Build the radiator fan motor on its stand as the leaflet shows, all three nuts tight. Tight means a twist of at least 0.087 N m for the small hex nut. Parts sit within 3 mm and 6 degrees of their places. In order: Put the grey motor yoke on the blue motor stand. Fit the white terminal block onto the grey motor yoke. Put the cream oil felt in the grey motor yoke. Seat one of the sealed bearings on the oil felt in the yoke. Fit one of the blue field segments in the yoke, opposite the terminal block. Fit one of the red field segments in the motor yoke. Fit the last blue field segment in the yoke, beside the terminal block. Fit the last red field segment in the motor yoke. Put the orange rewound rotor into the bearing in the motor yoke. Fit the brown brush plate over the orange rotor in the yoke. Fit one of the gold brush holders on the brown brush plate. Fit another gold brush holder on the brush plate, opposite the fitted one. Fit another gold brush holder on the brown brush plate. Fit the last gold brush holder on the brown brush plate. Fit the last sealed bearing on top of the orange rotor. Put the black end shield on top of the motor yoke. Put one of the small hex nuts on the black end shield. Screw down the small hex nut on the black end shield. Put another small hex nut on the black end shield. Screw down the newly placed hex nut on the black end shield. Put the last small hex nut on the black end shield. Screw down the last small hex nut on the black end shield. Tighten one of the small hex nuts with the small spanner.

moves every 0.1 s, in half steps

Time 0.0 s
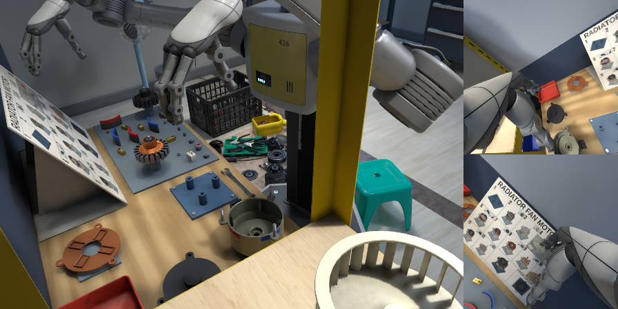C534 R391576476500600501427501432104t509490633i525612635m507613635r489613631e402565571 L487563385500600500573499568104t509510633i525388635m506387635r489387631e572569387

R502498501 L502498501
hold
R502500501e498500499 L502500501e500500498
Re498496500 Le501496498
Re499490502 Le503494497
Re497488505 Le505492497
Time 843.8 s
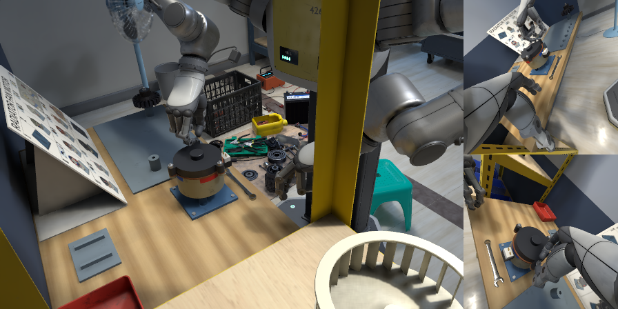C534 R474611432499600501462501407006t517535622i518567623m507547580r489543571e432515509 L535622391501600500598500478104t509510633i526388634m507388635r489457571e633531374

R500498502500476498500
R500498502500486498500
hold
hold
Rt500502500i500498500
Rt501504500i501495500
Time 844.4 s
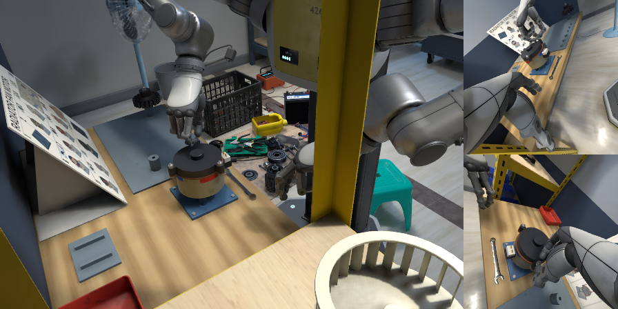C534 R474611432500600501470501405005t517535622i518567624m507547580r489543571e431516512 L536622391501600500598500478104t509510633i526388634m507388635r489457571e633531374

Rt501504500
Rt501504500i501495500
Rt501504500i500495500
Rt501504500i500495500
Rt500500501i499500500
Rt500503499i500497498r500500499
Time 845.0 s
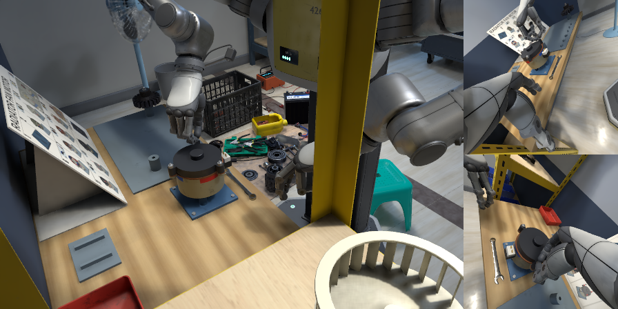C534 R474611432500600501470501405000t518540623i519561624m507547580r489543571e431516512 L536622391500600500598500478104t509510633i526388634m507388635r489457571e633531374

Rt500505498i501496497m500500497r500500497
Rt500505498
Rt500505498i501495498m500500496r500500497
Rt500505498m500500497r500500497
Rt500505499m500500497r500500497
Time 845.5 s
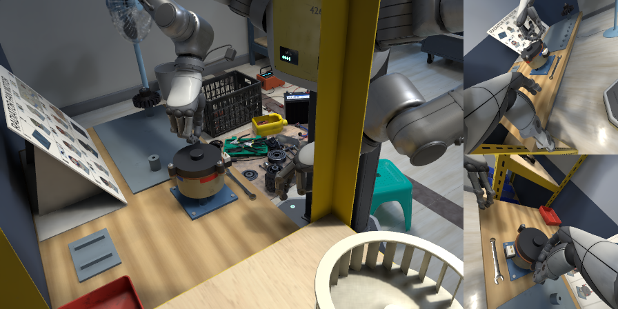C534 R474611432500600501470501405000t518540622i519560623m507547575r489544567e431516512 L536622391501600500598500478104t509510633i526388634m507388635r489457571e633531374

Rm500500497r500500497
hold
R500500502498502500500t500505498m500501498r500501498
R501500504500512500500
R501500504500522500500
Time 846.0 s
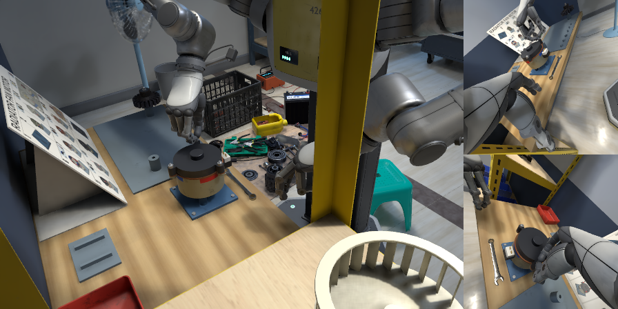C534 R474611432500600501464501407000t518541622i519560623m507548572r489544564e431516511 L535622391501600500598500478104t509510633i526388634m507388635r489457571e633531374

R501500504500528500500
R501500504500528500500t500506498m500500498r500501498
R501500504500530502500
R501500504500530502500t500506498m500500497r500501498
R501500504500532500500
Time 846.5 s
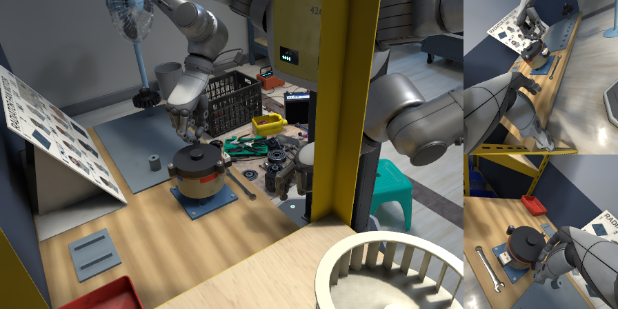C534 R474611432500600501440501420000t518541622i519560623m507548569r489546561e434515504 L536622391501600500598500478104t509510633i526388634m507388635r489457571e633531374

R501500504500532500500e518496467
R501500504500532500500
R501500504500532500500
R501500504500534500500
R501500504500534502500t500506498i501494498m500501499r500501499
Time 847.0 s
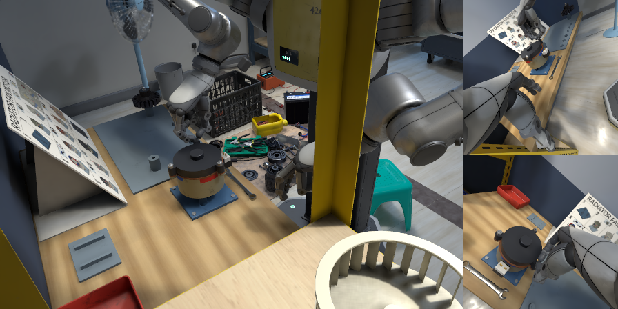C534 R474611433501600501418501443000t518541622i519560624m507548568r489546561e438515496 L536622391501600500598500478104t509510633i526388634m507388635r489457571e633531374

R501500504500534502500
R501500504500534500500
R501500504500534500500
R501500504500534500500
R500500502500536500500
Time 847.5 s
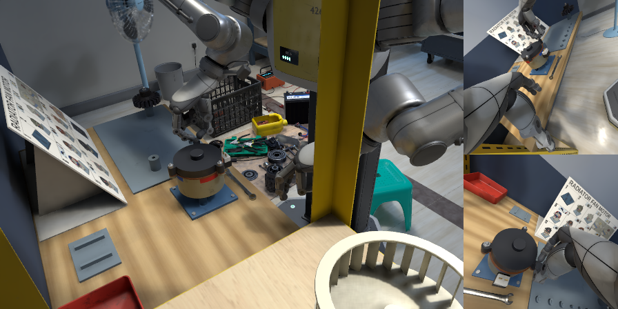C534 R474611433500600500404501473000t518541622i519560624m507549568r489547560e443516489 L536622391501600500598500478104t509510633i526388634m507388635r489457571e633531374

R500500502500536500500
R500500502500534500500e516506475
R500500502500534500500
R500500502500536500500
R500500502500534500500
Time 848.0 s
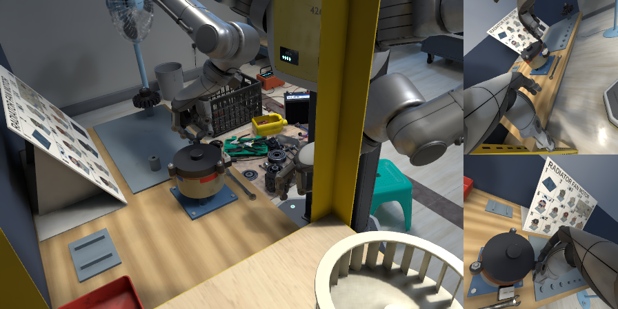C534 R474611433501600500400501507000t518541623i519560624m507549567r489547560e447518483 L536622391501600500598500478104t509510633i526388634m507388635r489457571e633531374

R502500501500534500500
R502500501500534500500
R500500502500534500500
R500500502500532500500
R500500502500532500500
